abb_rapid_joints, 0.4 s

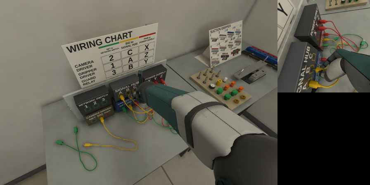R joints -73 24 101 24 115, 224 607 161, -33 76 -56, 69 -20 -69, 0, tips 16 37 124, 16 57 125, 7 45 64. Torso joints 598. Base. Head 53 49. Camera -13 235 698, 40 52 -75, 79 -61 0
MoveAbsJ [-72.7,24.5,101.1,23.7,115.2], vmax, fine, tool0;
g_MoveTo 0.0;
Set_thumb [15.8,36.9,123.5];
Set_index [15.9,57.3,125.2];
Set_middle [6.8,44.6,63.6];
Set_torso [598.3];
Set_base [0.0,0.0,0.0];
Set_head [52.6,48.7];

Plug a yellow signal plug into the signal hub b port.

MoveAbsJ [-72.7,24.8,100.7,23.7,115.3], vmax, fine, tool0;
Set_thumb [19.9,71.1,105.2];
Set_index [23.9,22.2,104.1];
Set_middle [6.7,44.5,63.4];
Set_base [0.1,0.0,0.0];
